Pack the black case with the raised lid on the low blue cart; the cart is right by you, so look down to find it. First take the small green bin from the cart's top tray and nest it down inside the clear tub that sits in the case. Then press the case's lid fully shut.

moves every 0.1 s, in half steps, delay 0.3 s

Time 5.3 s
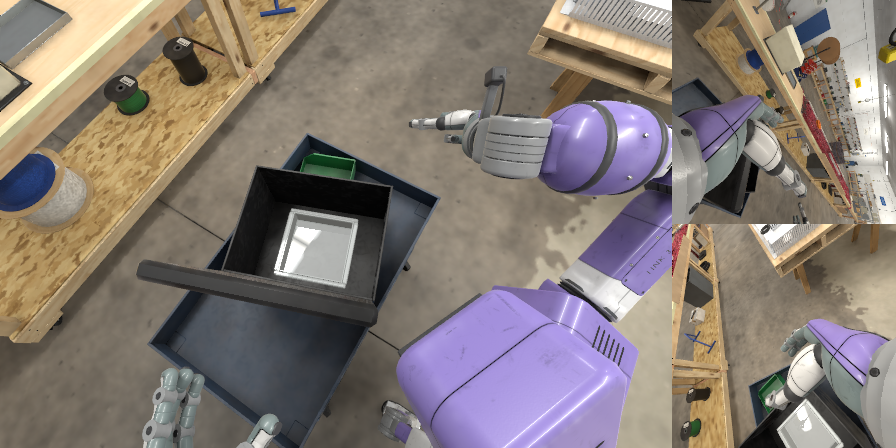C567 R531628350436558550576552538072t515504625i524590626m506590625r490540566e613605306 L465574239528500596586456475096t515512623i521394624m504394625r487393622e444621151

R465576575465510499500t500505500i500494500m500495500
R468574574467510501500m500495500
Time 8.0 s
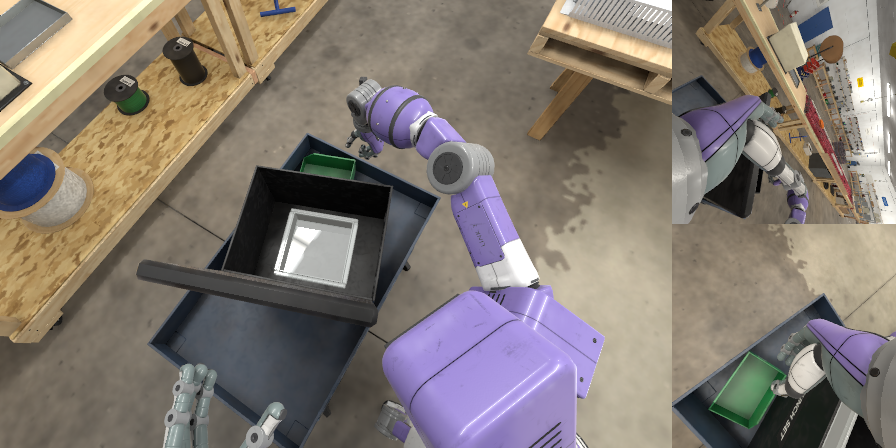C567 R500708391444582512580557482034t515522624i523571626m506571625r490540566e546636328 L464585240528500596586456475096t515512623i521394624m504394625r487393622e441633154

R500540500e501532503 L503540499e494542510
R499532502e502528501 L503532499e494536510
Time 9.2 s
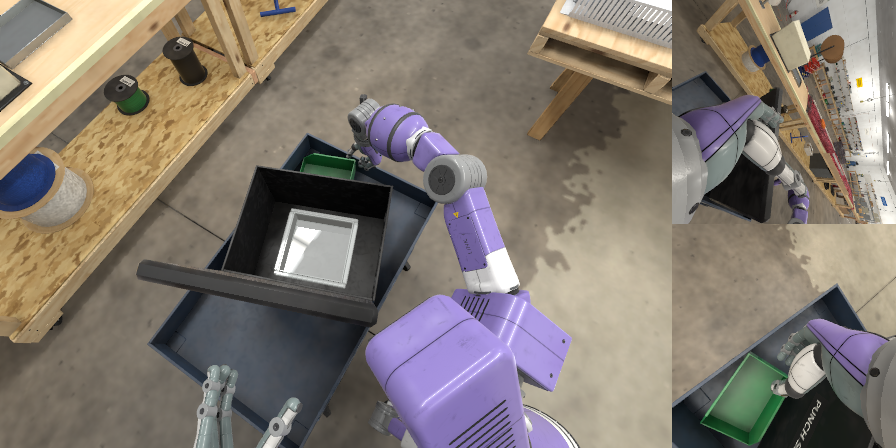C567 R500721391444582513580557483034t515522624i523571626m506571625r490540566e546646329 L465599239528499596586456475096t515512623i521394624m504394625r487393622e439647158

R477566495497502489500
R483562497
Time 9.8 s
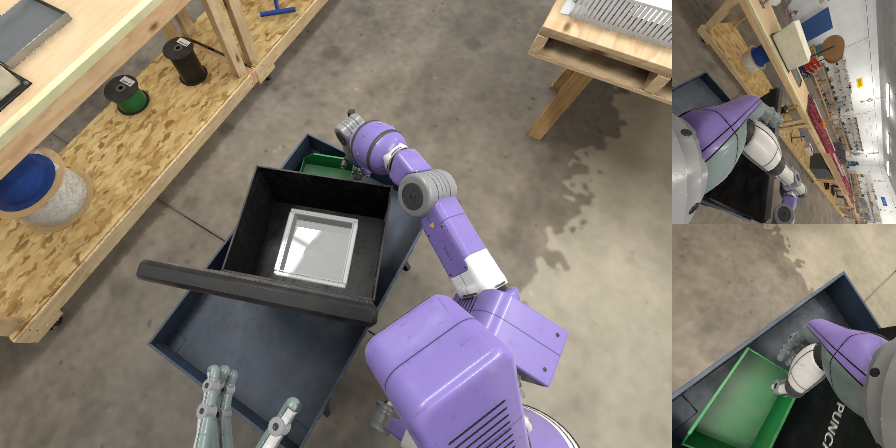C567 R495737390451586511584550480032t515523624i523570626m506570625r490540566e534662328 L465599239528500596586456475096t515512623i521394624m504394625r487393622e439647158

R500526500
R500514500
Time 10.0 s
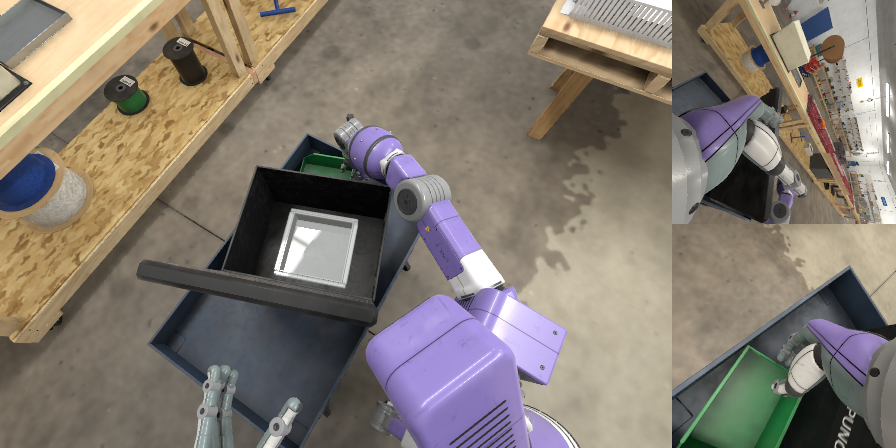C567 R495742389451587511584550480032t515523624i523570626m506570625r490540566e532666327 L465599239528499596586456475096t515512623i521394624m504394625r487393622e439647158

hold
hold
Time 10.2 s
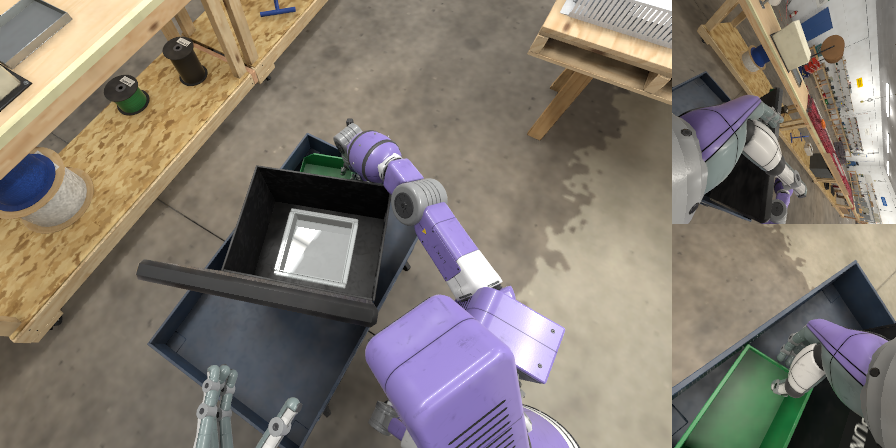C567 R495745389452587511584550480032t515523624i523570626m506570625r490540566e532669327 L465599239528499596586456475096t515512623i521394624m504394625r487393622e439647158

Rt500503500i500497500m500498500
Rt500505500i500494500m500495500
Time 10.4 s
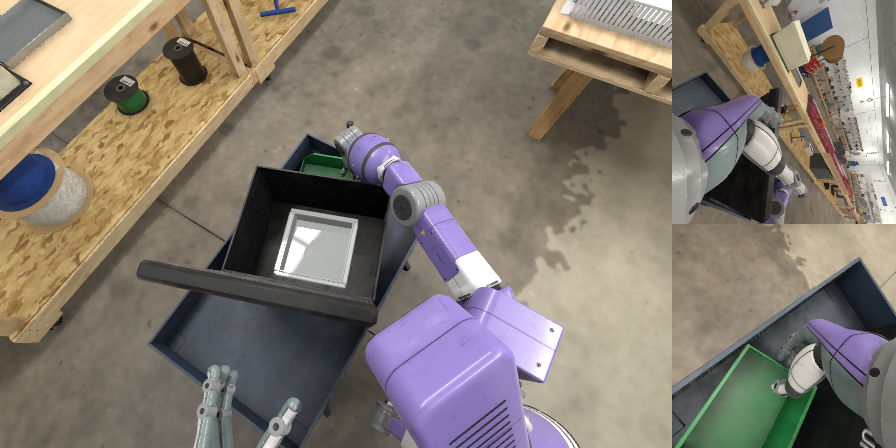C567 R495746389452587511584550480032t515523624i523570626m506570625r490540566e532669327 L465599239528499596586456475096t515512623i521394624m504394625r487393622e439647158

Rt500505500
Rt500505500i500494500m500495500
Rt500505500i500494500m500495500
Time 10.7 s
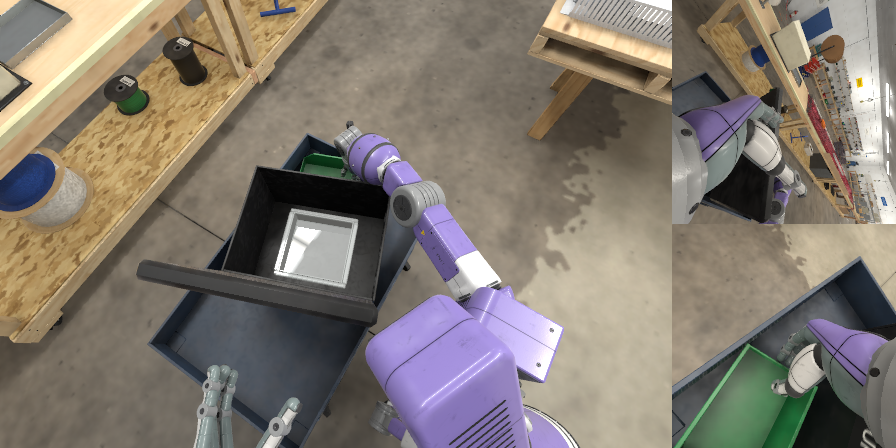C567 R495746389452587511584550480031t515524624i523569626m506570625r490540566e532669327 L465599239528499596586456475096t515512623i521394624m504394625r487393622e439647158

Rt500504500i500499500m500495500
Rt500505500m500495500
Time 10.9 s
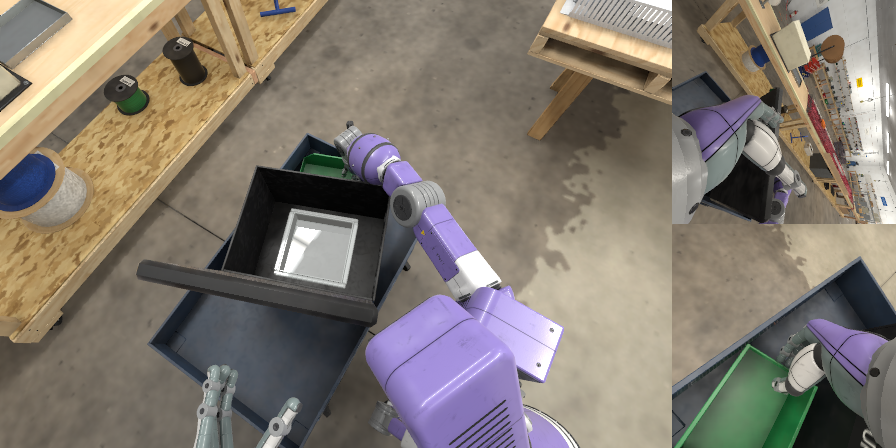C567 R495746389452587511584550480023t515528624i523565626m506566625r490540566e532669327 L465599239528499596586456475096t515512623i521394624m504394625r487393622e439647158

Rt500505500m500495500
Rt499505500m500499500
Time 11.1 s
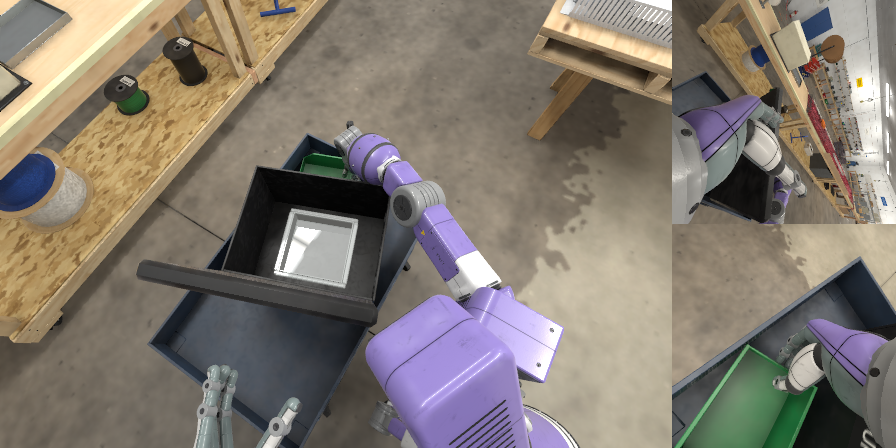C567 R495746389452587511584550480016t515531625i524561626m506563625r490540566e532669327 L465599239528499596586456475096t515512623i521394624m504394625r487393622e439647158

Rt499505500m500501500
Rt500505500
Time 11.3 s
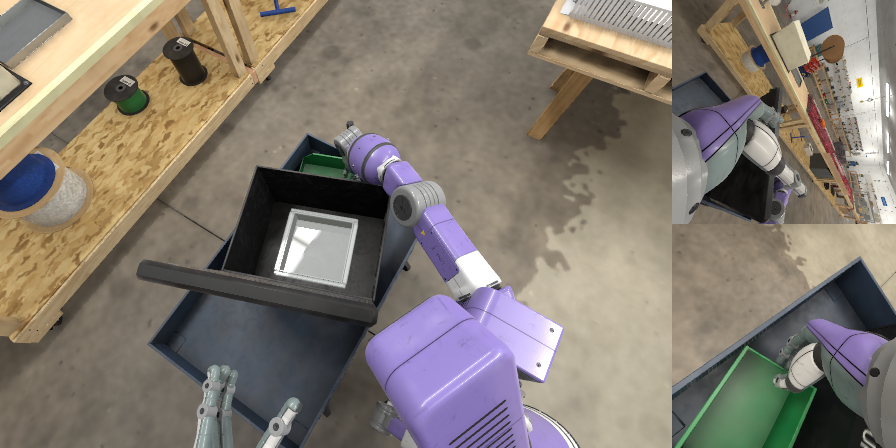C567 R495746389452587511584550480014t516532625i524562626m506561625r490540566e532669327 L465599239528499596586456475096t515512623i521394624m504394625r487393622e439647158

Rt500505500
Rt500502499i500498499m500498499
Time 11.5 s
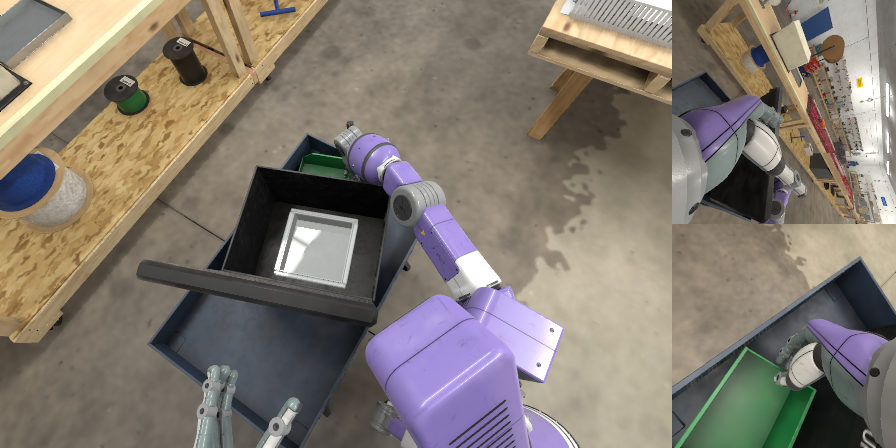C567 R495746389452587511584550480010t515536625i524563626m506559626r490540566e532669327 L465599239528499596586456475096t515512623i521394624m504394625r487393622e439647158

Rt501507497i500495498m500495498r500500499
Rt502514494i499492498m499492497r500500497
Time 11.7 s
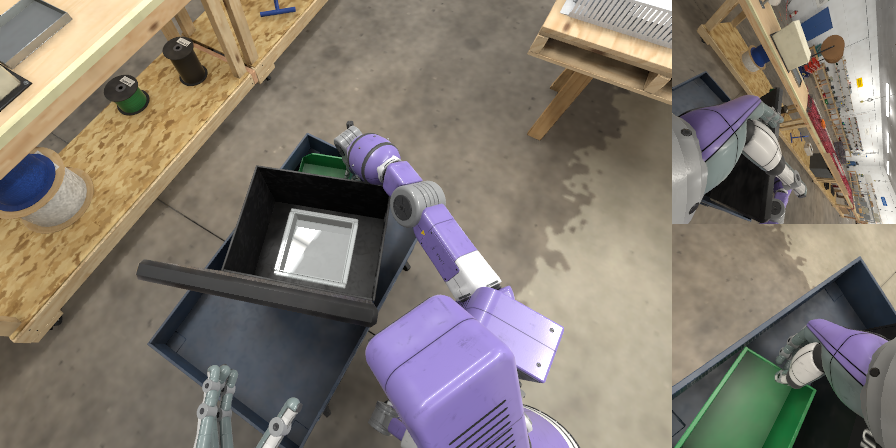C567 R495746389452587511584550480008t515539625i524563626m506560626r490540566e532669327 L465599239528499596586456475096t515512623i521394624m504394625r487393622e439647158

Rt502518492i499491497m499490496
R500498500i499493498r500500497
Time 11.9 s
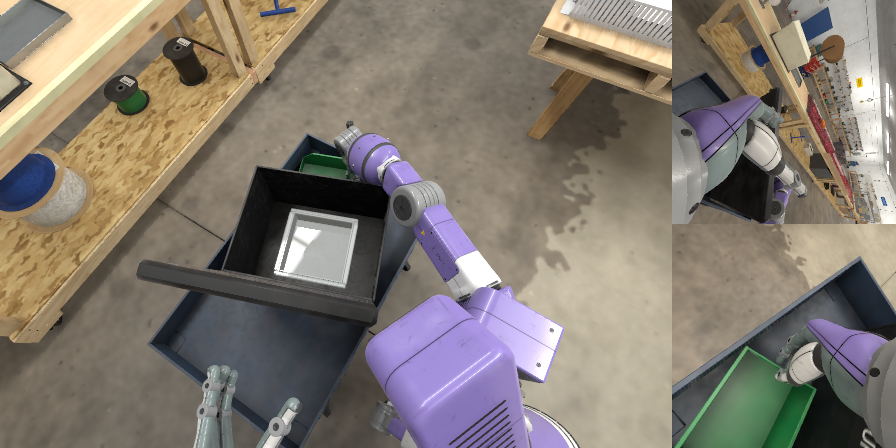C567 R495746389452587511584550480006t515540625i524562625m506560625r490540566e532669327 L465599239528499596586456475096t515512623i521394624m504394625r487393622e439647158

R499482502r500500497
R499464502t502515494
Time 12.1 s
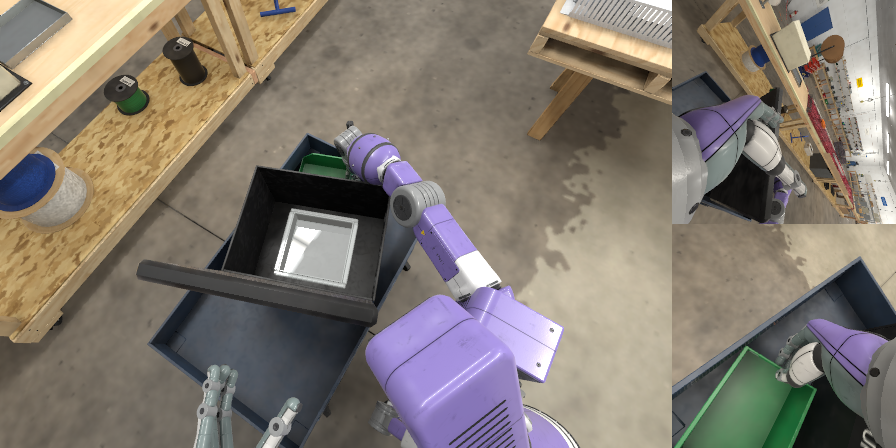C567 R495746389452587511585550480003t515541624i523559624m506559625r490540565e532669327 L465599239528499596586456475096t515512623i521394624m504394625r487393622e439647158

R500446500r500500497
R501438498
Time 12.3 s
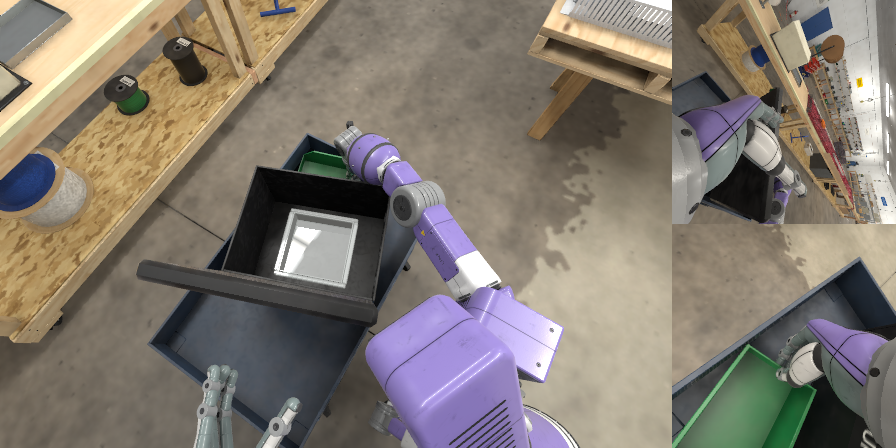C567 R495746389452587511585549480001t515543623i523558624m506559625r490540563e532668327 L465599239528499596586456475096t515512623i521394624m504394625r487393622e439647158

R502444501t501515494r500501497
R502462501
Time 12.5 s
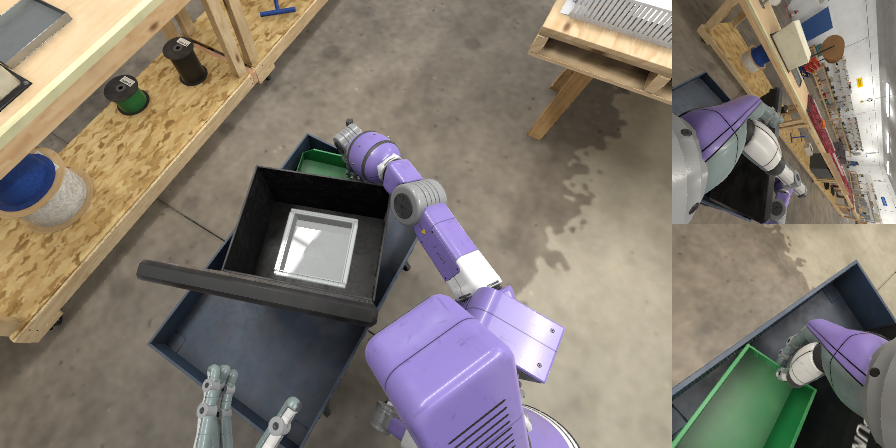C567 R494742389452587511585549480001t515543623i523558624m506558625r490540561e533664327 L465599239528499596586456475096t515512623i521394624m504394625r487393622e439647158

R500480500
Rr500501498
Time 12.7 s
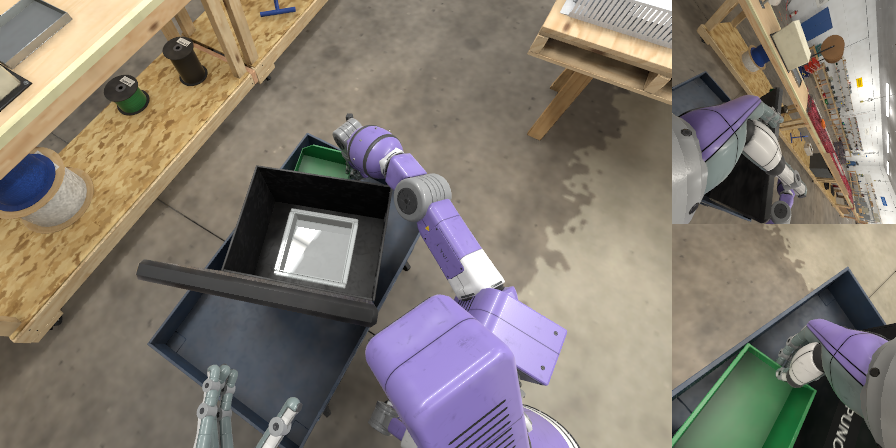C567 R495735389452587511585550480001t516543623i523558624m506558625r490540559e534659328 L465599239528499596586456475096t515512623i521394624m504394625r487393622e439647158

R500498500
hold
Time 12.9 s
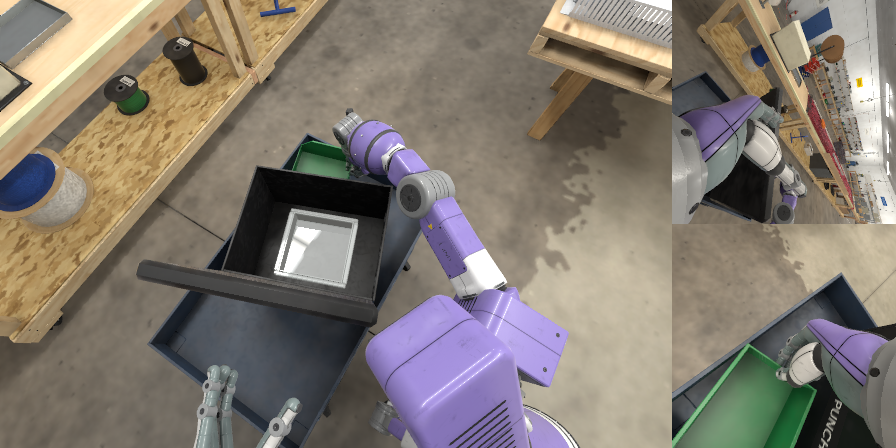C567 R495732389452587511585550480001t515542623i523558624m506558625r490541558e534658328 L465599239528499596586456475096t515512623i521394624m504394625r487393622e439647158

R499496502
R500480500
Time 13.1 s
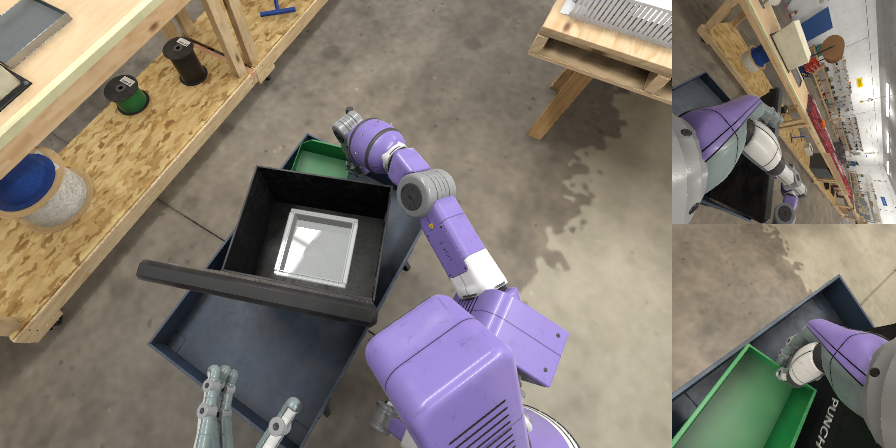C567 R495731389452587511585549480001t515542623i523558624m506558625r490542557e534657327 L465599239528499596586456475096t515512623i521394624m504394625r487393622e439647158

R500456500
R500426500
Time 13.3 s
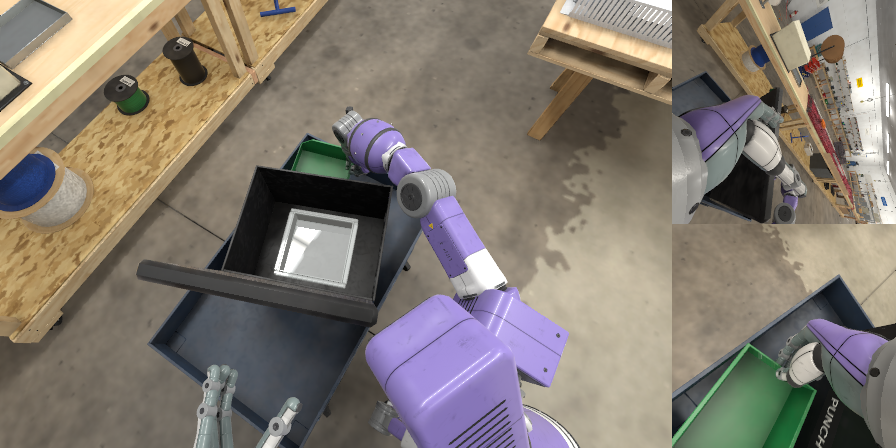C567 R495731389452587511585549480001t515542623i523558624m506558625r490542556e534657327 L465599239528499596586456475096t515512623i521394624m504394625r487393622e439647158

R500406500499500502500
R500392500e510460495
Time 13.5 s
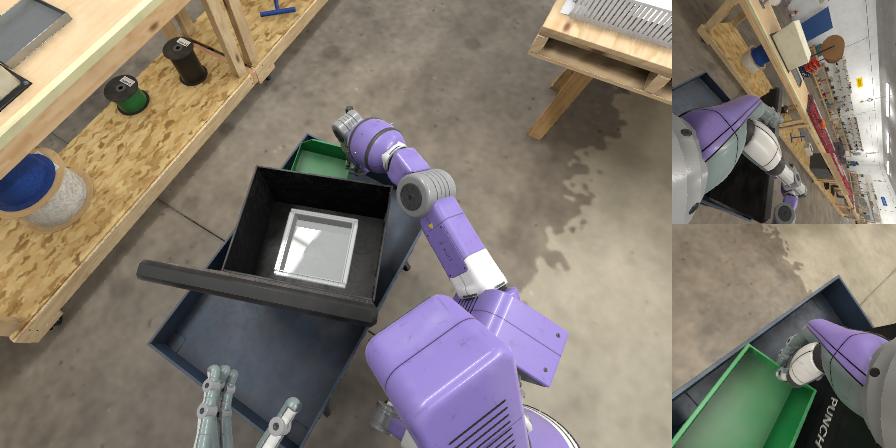C567 R495729389452587511585549480001t515542623i523558624m506558625r490542556e535655327 L465599239528499596586456475096t515512623i521394624m504394625r487393622e439647158

R500386500t500514494i499493497r500501500
R500384500
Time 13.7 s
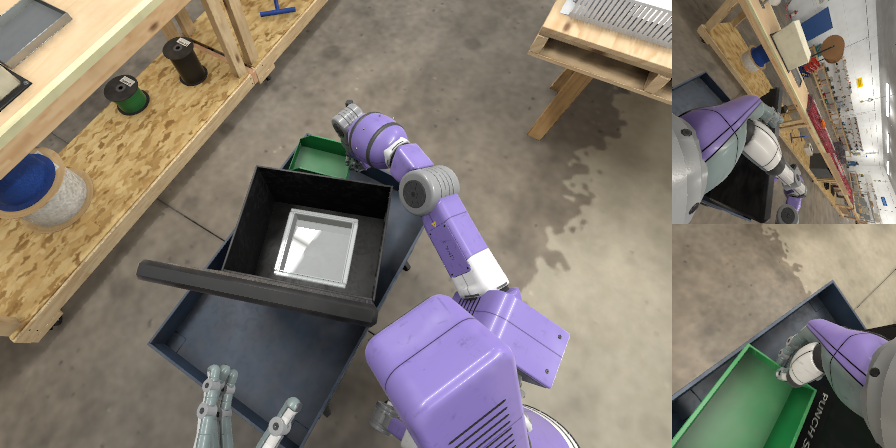C567 R495720389452587511585550480001t515542623i523558624m506558625r490542556e536650327 L465599239528499596586456475096t515512623i521394624m504394625r487393622e439647158

R498386499
R498402492
